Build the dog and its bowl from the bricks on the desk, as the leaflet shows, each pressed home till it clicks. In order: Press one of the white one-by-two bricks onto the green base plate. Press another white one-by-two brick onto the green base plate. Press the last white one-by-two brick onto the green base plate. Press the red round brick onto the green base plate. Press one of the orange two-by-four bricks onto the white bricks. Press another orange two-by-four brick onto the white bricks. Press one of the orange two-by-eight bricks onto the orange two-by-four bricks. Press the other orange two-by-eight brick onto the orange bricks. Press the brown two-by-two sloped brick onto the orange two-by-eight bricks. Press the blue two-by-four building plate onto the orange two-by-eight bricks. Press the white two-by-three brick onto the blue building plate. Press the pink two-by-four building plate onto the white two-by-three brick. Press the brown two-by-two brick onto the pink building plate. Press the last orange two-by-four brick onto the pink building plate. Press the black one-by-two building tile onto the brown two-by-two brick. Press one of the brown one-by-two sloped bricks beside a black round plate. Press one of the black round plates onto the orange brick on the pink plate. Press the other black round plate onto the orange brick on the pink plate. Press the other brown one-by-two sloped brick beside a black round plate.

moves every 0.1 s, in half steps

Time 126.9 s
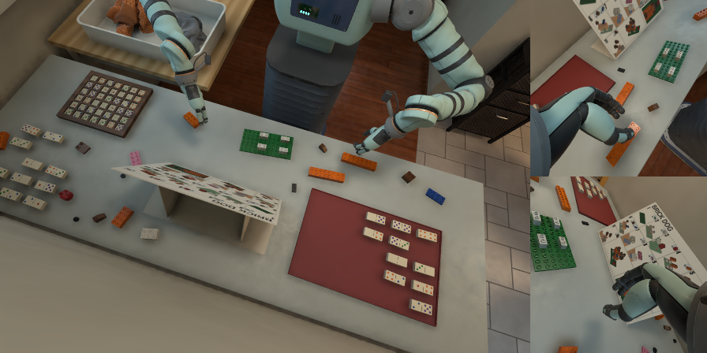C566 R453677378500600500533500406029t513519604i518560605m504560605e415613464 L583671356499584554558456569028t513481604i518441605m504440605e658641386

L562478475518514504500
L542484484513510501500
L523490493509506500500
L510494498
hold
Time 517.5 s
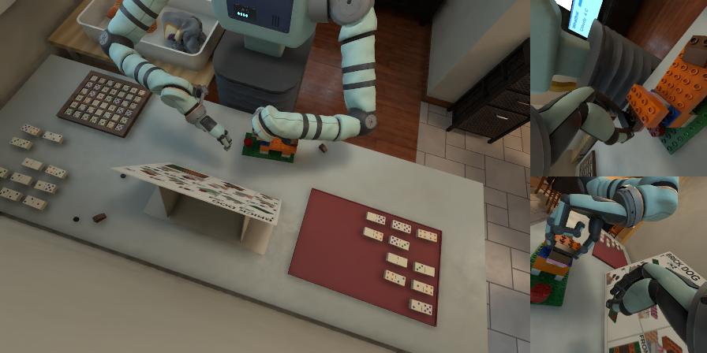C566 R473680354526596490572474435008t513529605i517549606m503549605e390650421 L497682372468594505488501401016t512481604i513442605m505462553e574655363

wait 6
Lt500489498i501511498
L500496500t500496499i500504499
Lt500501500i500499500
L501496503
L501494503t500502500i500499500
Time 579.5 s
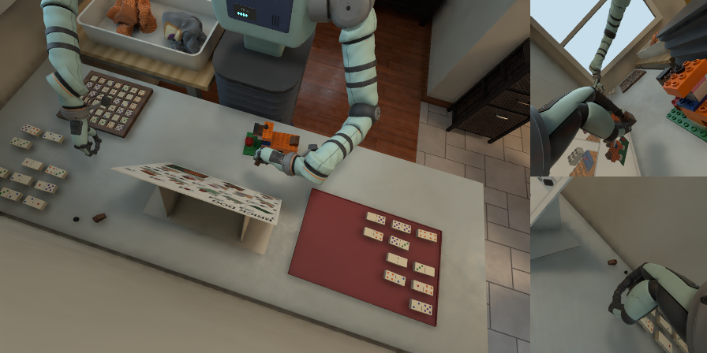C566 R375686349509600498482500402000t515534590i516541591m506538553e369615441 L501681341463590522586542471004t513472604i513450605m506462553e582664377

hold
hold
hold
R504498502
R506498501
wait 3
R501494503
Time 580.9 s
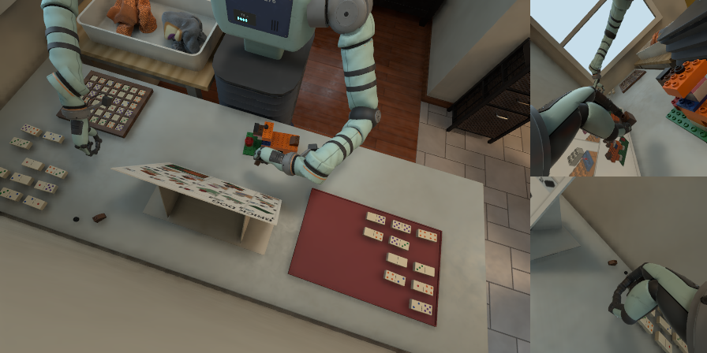C566 R375685348509600498482500402000t515534590i516541591m506538553e368616441 L501681341463590522586542471004t513472604i513450605m506462553e584667375

Re492512503 Le508524482
Re492514503 Le508528477
Re492514503 Le509528476
Re493516501 Le508530473
Re495516502 Le508530473
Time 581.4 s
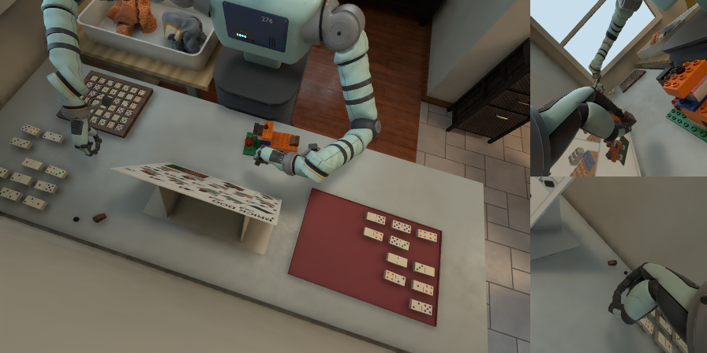C566 R375685348509600498482500402000t515534590i516541591m506538553e366620442 L501681341463591522586542471004t513472604i513450605m506462553e586674369

Re495518502 Le507530470
Re497518503 Le507528470
Re497518501 Le505528469
Re497516501 L502498501e504526473
Re498518499 Le503522475
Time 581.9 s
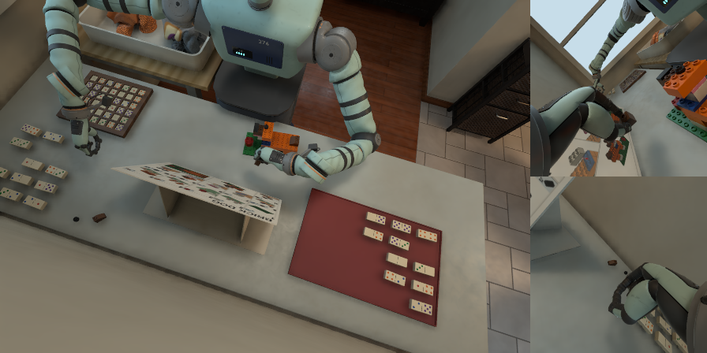C566 R375685348509600498482500402000t515534590i516541591m506538553e365624443 L501681341463591522586542471004t513472604i513450605m506462553e589682361

R501498503e498516499 L501498503e502520477
Re499514497 Le500518480
Re499514497 Le500514485
R502498501 L502500501
hold
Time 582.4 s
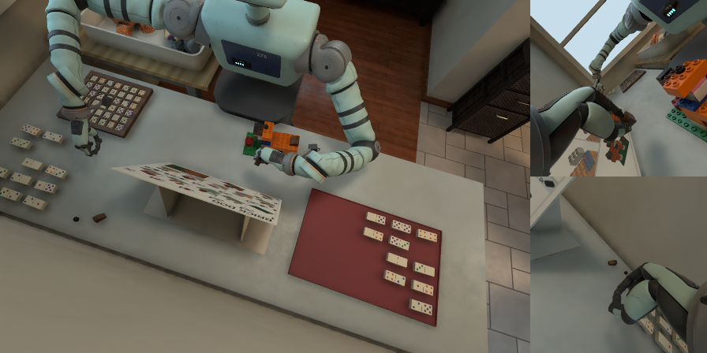C566 R375685348509600498482500402000t515534590i516541591m506538553e365626444 L501681341463590522586542471004t513472604i513450605m506462553e590686357

R501498503
L501500503
hold
hold
R500500500
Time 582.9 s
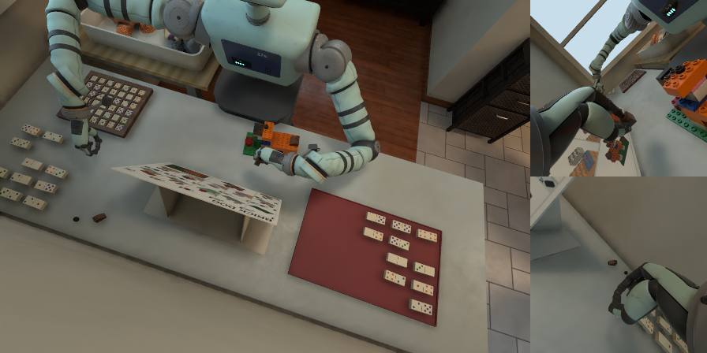C566 R375685349509600498482500402000t515534590i516541591m506538553e365626444 L501681341463590522586542471004t513472604i513450605m506462553e590686357

R498500495500504500500t501505497i501496497m500500501
R494502484499510502500t500498500i499505500m500500503
R487508470499518502500t500489502i498514501m500500505
R482514457499526502500t500487501i498516501m500498507
R479516449499530502500m499499506
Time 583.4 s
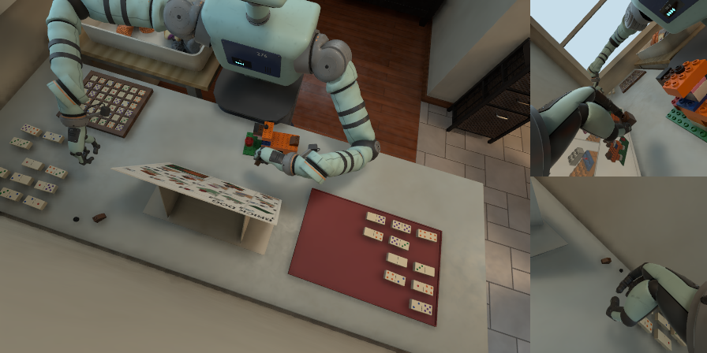C566 R372688342508600497469500405007t515526591i515553592m506537558e364631438 L501681341463590522586542471004t513472604i513450605m506462553e590686357

R477518445499532502500m499500504
R475516445499534502500
R476516443498534504500m500500501
R476516443500534504500
R477516444500534504500
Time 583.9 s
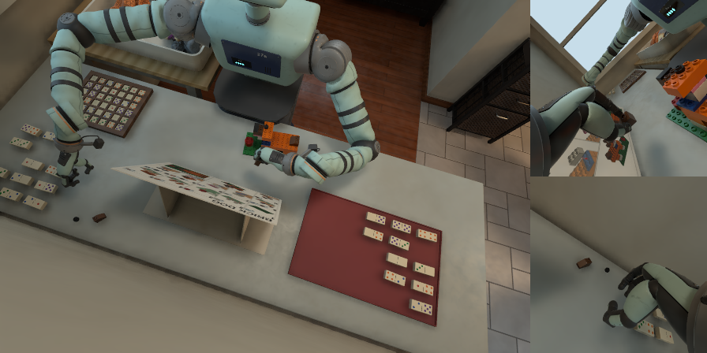C566 R365693326506600495441500419014t515521591i514559592m505537562e366642421 L501681341463590522586542471004t513472604i513450605m506462553e590686357

R479518444498534504500 Lt500486495i503516494
R478518446498532504500
R482522448498534504500
R487526452498534504500
R488526453500534504500
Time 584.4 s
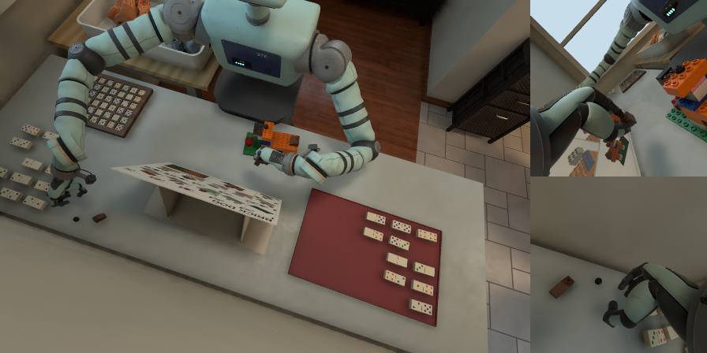C566 R359700311503600494419499441014t515521591i514559592m505536562e374650403 L501681341463590522586542471004t512472604i514450605m506462553e590686357

R487524452500534504500
R488524455498532504500 Lt503486496
R491524461498528504500
R493516473498520504500
R496506485498514504500
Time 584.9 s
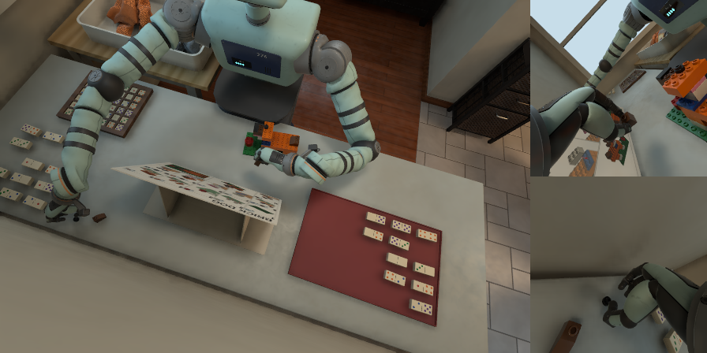C566 R356707299500600494406498465014t515521591i514559592m505536562e389654384 L501681341463590522586542471004t513473604i514450605m506462553e590686357

R500500496
hold
hold
Lt503484494i502514494
hold
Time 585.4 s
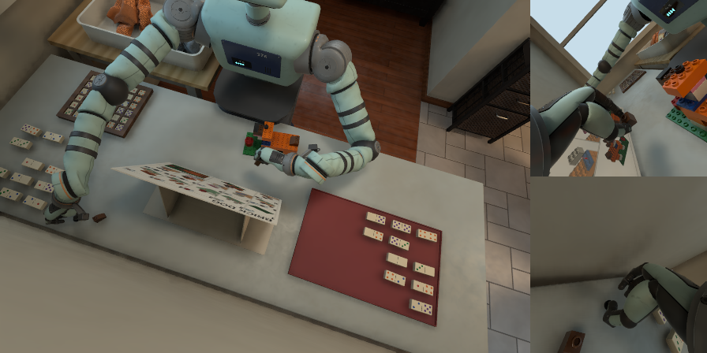C566 R355707298498600494405497468014t515521591i514559592m505536562e392654382 L501681341463590522586542471004t513473604i514450605m506462553e590686357

R499496506
hold
hold
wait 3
R502496505
hold
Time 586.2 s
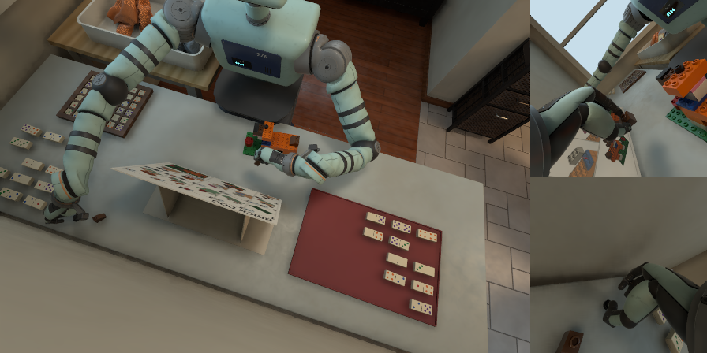C566 R355707299498600494405496468014t515521591i514559592m505536562e392654383 L501681341463590522586542471004t513472604i514450605m506462553e590686357

hold
R502498505
R504500506
R504504511
R503508512
R502510510
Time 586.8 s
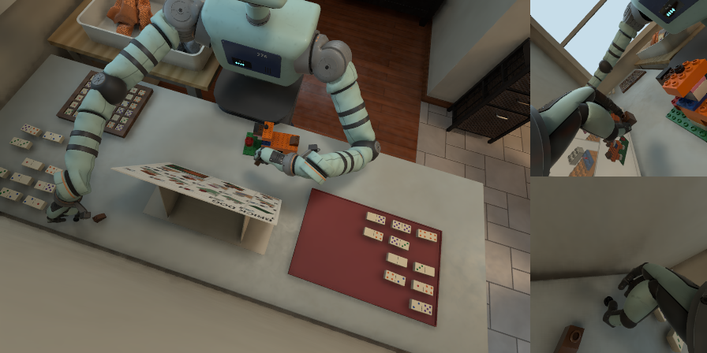C566 R356709300498600494405496468014t515521591i514559592m505536562e390655384 L501681341463590522586542471004t513472604i514450605m506462553e590686357

R503510508
R504510506
R502510505
R502506505 Lt503486495i502516494
R502502505
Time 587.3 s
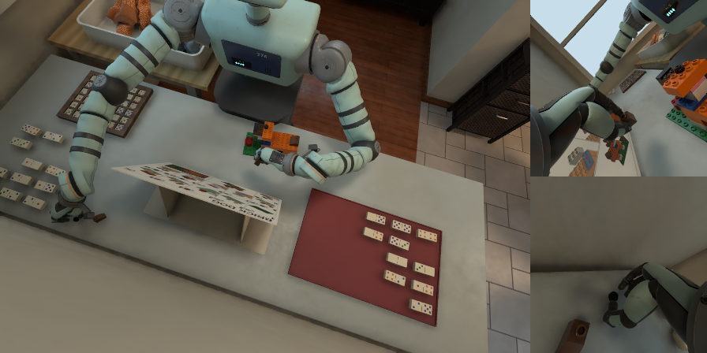C566 R356713300498600494405496468014t515521591i514559592m505536562e390657384 L501681341463590522586542471004t514472604i514450605m506462553e590686357

hold
hold
hold
R502496501
Re504498491
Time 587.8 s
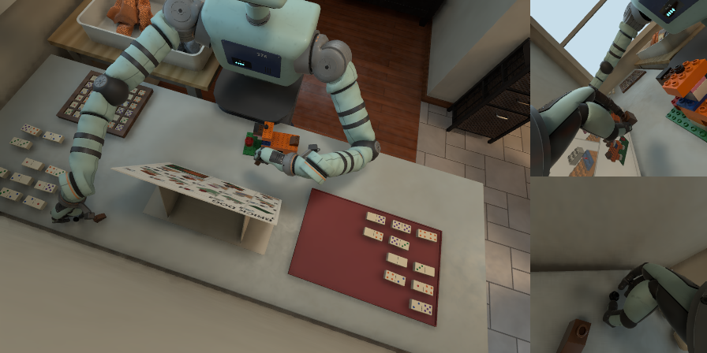C566 R356713300498600494406496467014t515521591i514559592m505536562e391657384 L501681341463590522586542471004t514472604i515450605m506462553e590686357

R504498502
hold
hold
R502498505
hold
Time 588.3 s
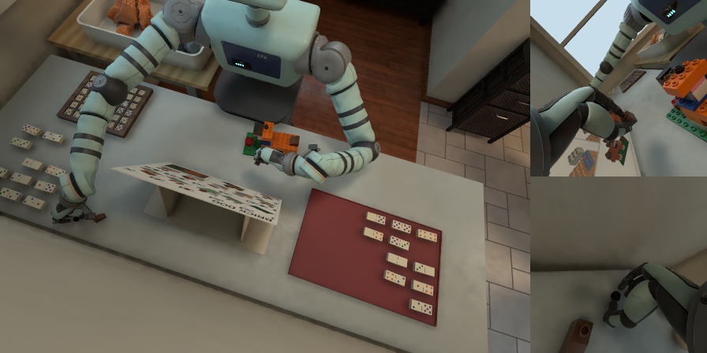C566 R356713300498600494405496468014t515521591i514559592m505536562e390656384 L501681341463590522586542471004t514472604i515450605m506462553e590686357

R500500504
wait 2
R503498503
R503500503t499500500
hold
R501496503
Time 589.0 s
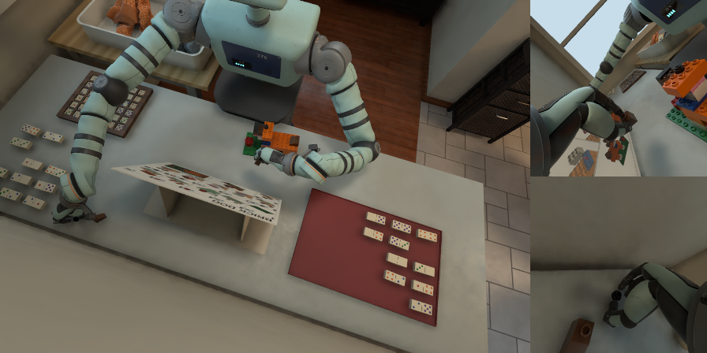C566 R356714300498600494405496468014t514521590i514559592m505536562e390657384 L501681341463590522586542471004t514472604i515450605m506462553e590686357

hold
hold
R502496505
hold
Rt500499500
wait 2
R500496504
hold
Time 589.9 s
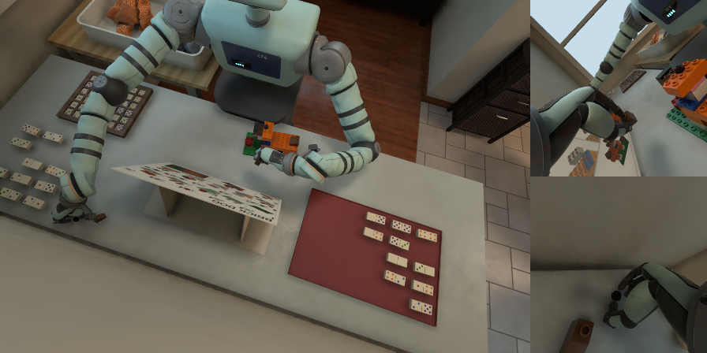C566 R356714300498600494405496468015t514520590i514559592m505536562e390657384 L501681341463590522586542471004t514472604i515450605m506462553e590686357

hold
R502496505t500501500i500498500
Rt501505500i500495500
hold
Ri501495500
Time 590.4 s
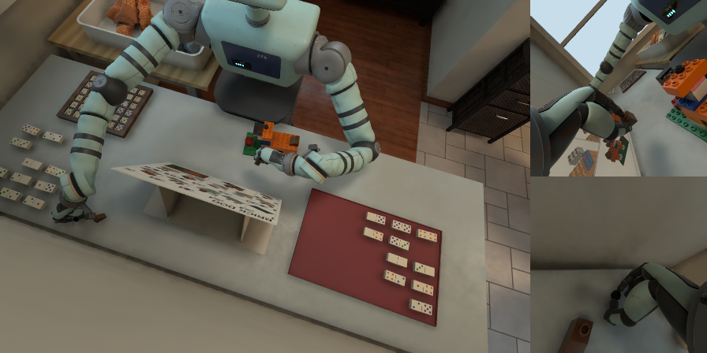C566 R356714300498600494405496468009t514524590i515554592m505536562e390657384 L501681341463590522586542471004t514472604i515450605m506462553e590686357

Rt500502500i500495500
Rt500502500i501495500
Rt500502500i501495500
Rt500499499i500499499
R500498504t500501499i500498498m500500498
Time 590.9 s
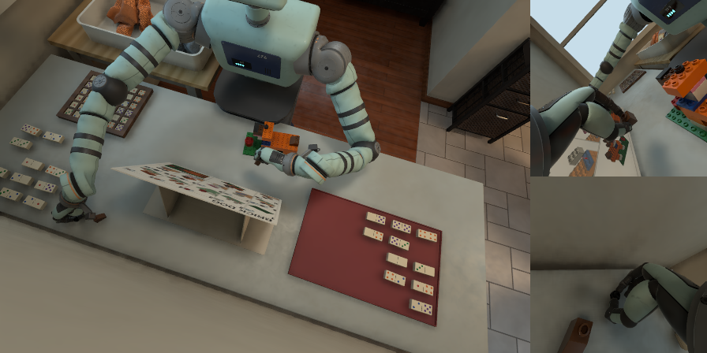C566 R356714300498600494405496468006t514524590i515550592m505536562e390657384 L501681341463590522586542471004t514472604i515450605m506462553e590686357

R501500503m500500497
Rt501503499i501497499
Rm500500497
hold
R502500505i500497499m500500498
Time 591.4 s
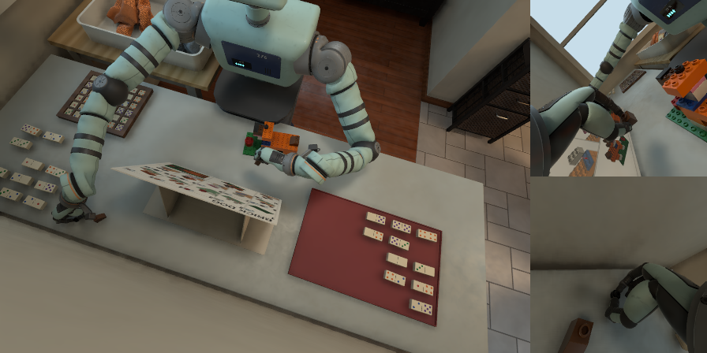C566 R356714300498600494405496468005t515526590i516550591m505536558e390657384 L501681341463590522586542471004t514472604i515450605m506462553e590686357

Rm500500498 Lt503485495
hold
R501498503
hold
hold
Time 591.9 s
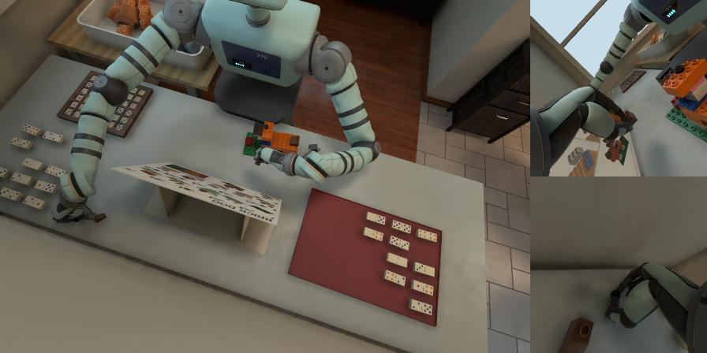C566 R356714300498600494405496468005t515526590i515550591m505536556e390657384 L501681341463590522586542471004t516472604i515450605m506462553e590686357

hold
R500494504
R502488505
R502484505
R502480505
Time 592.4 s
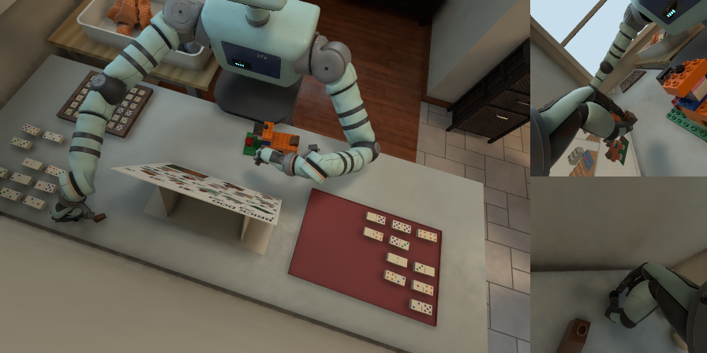C566 R356712300498600494406496467005t515526590i515549591m505536556e389656385 L501681341463590522586542471004t516472604i515450605m506462553e590686357

R503478508500498500500
R505478513500496500500
R510474527500490500500
R517470541500482500500
R520474553500476500500
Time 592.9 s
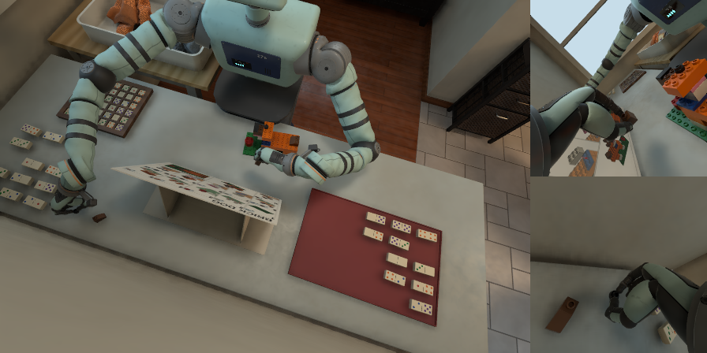C566 R358706307498600493409495458005t515526590i515549591m505536556e381654393 L501681341463590522586542471004t516472604i515450605m506462553e590686357

R523482561501474498500
R526486564501472498500
R526486564501472498500t500503499i501497499m500501500
R525486560501472498500
R523486555501474498500e476474553
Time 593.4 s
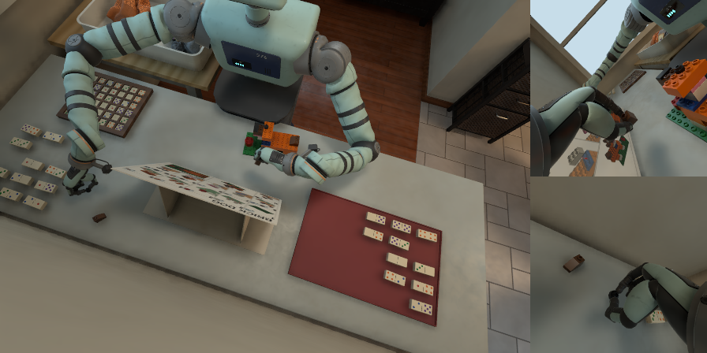C566 R365703323500600493423495436005t515526590i516549592m505537556e369649413 L501681341463590522586542471004t516472604i515450605m506462553e590686357

R517488541501482498500 Lt500485495
R511492525501490498500
R505494513501494498500
hold
hold
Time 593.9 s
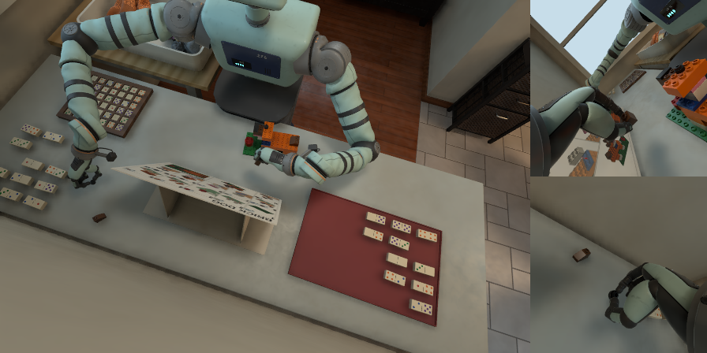C566 R367702328501600493428496430005t515526590i516549592m505537556e366645419 L501681341463590522586542471004t515473604i515450605m506462553e590686357

hold
hold
hold
R501496498
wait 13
R507496510500496500500
